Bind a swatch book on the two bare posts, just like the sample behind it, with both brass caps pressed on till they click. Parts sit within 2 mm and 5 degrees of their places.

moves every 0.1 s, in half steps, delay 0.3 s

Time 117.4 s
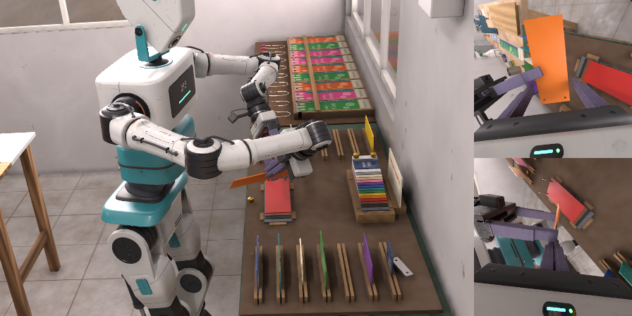C528 R507712634453568556523571433002e469663569 L517716641523571433476570567100e515674759

L500500500
hold
hold
hold
hold
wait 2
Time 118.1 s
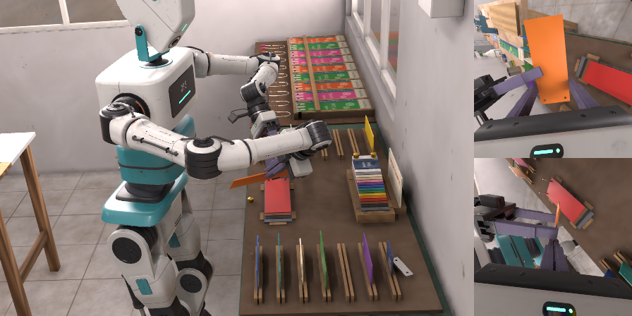C528 R507712634453568556524571433002e469663569 L517716640523571433476570567079e515674759

hold
R500500500500500500520
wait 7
R504484486
R509468470
R511464468
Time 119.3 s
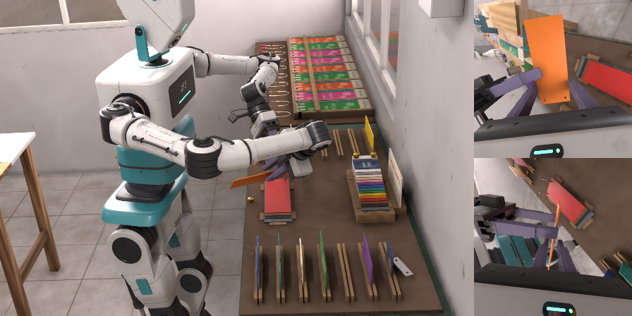C528 R507712634453568556524571433022e469663569 L517716641523571433476570567079e515674759

R509470472
R505484484
hold
hold
B500500499
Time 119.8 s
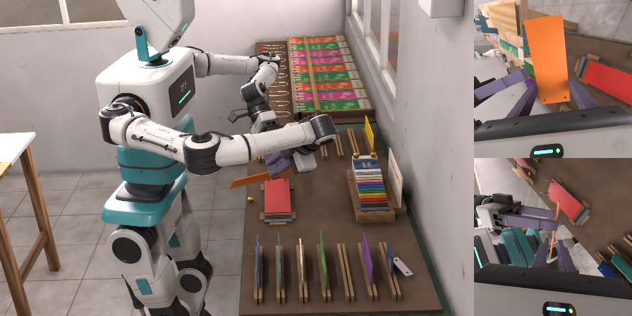C528 R510705627453568556523571433022e469659569 L517716640523571433476570567079e515674759

B500500490
B500500474
R500500496 L498500498 B500500457
B500500445
L498500498 B500500439
B500500439
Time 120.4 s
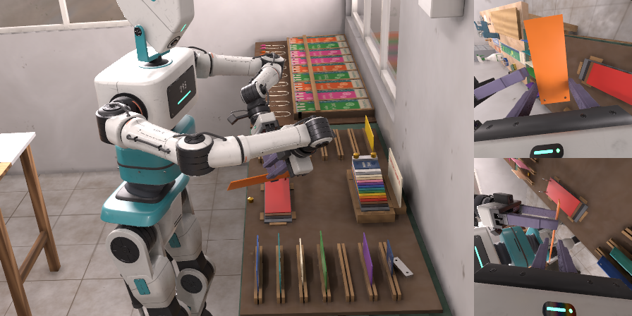C528 R507704622456568558520571432022e465659567 L514716635520571432480571568079e518674755

B500500446
B500500458
R500500502 B500500474
hold
R502500502 L502498502
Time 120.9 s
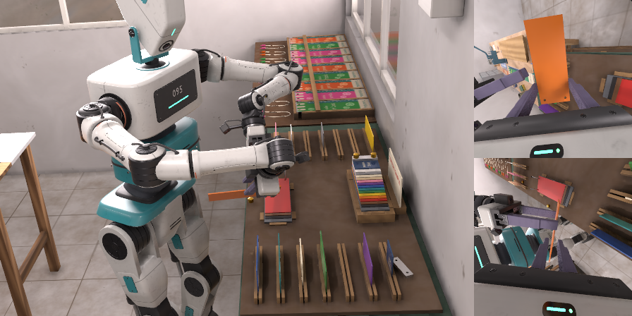C528 R491704603470568567504571429022e439659558 L501717614504571430495570571079e532674730

R502500502
hold
L500500500
hold
hold
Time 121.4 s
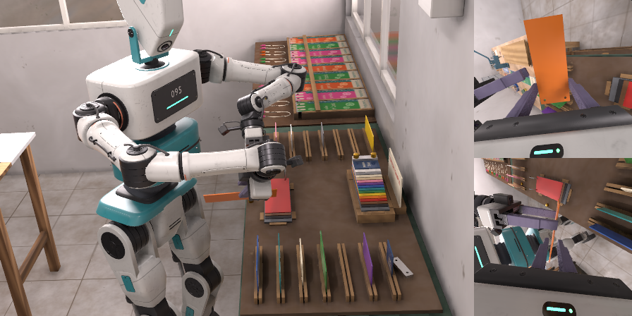C528 R489704601472568567502571429022e433659558 L500716612502571430497571571079e534674725

R502502502498496496500 L502502508502496502500
R506504502494492492500 L505506516504490504500
R514506506490486488500 L511510530508482508500
R518508509489480484500 L515514543512474510500
R520510509485476479500 L514516549514470512500
R522510509485474477500 L514518551514468512500
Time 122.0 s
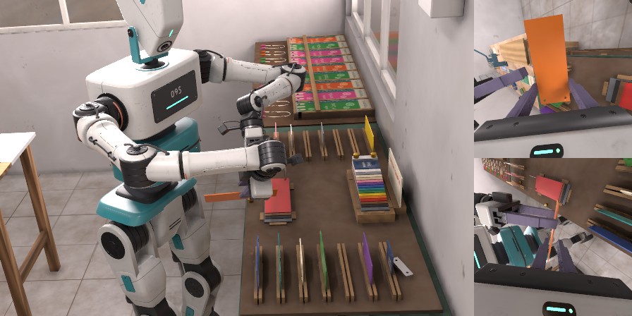C528 R490705601472571565507569428022e434659558 L500717614504572431494569572079e534674726

R522510509485474477500 L516518551516470513500
R522510511485476479500 L518520549516470515500
R524508509485476479500 L518520547514468514500
R524508509485476477500 L518520547514468512500
R524508509485476477500 L518518547516470513500
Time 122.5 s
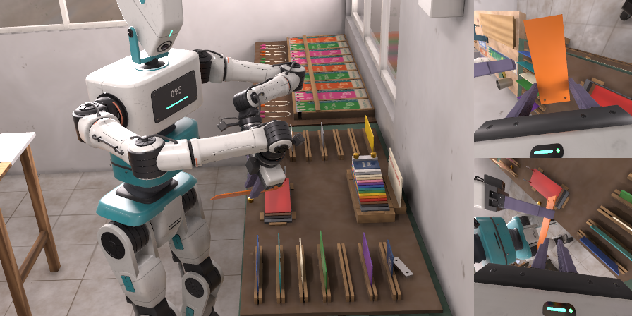C528 R496708604474583548536555425022e439655561 L504722627513581442466558574079e534675730

R524510511485474477500 L516518547516470513500
R526508511485474477500 L516516549514468512500
R526508509485476477500 L514516553514468514500
R526508509485476477500 L512516554516470515500
R526506511485476477500 L512518554516470513500
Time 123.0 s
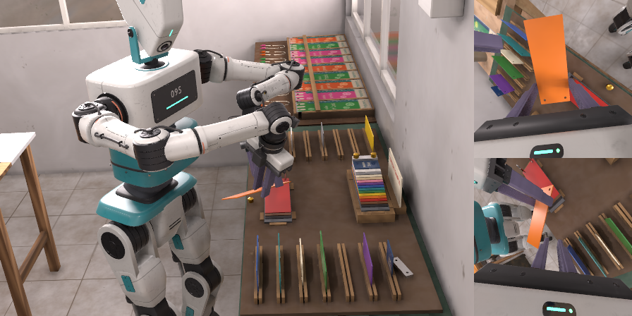C528 R502710607483594530563534430022e442652564 L509727640516589459437542566079e533675734

R526506511485476479500 L510518556514468512500
R526506511485474479500 L508516558514468512500
R526506511485474477500 L506514560514470512500e495490530
R526506511485476477540 L504514560516470515500
R528506511485476477540 L506514556516470515500
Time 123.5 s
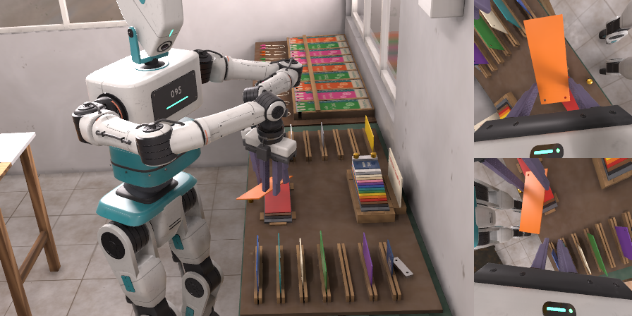C528 R509712609499599513583508445022e444650566 L513732655514596476415525547079e532675741

R528504511485476477540 L508516552514470512500
R526504511487474480540 L508514548512470510500
R526504511487476480540 L506512544512474510500
R524504511487480482538 L505508532510482508500
R518502509490484486500e500490502 L505506520506488506500
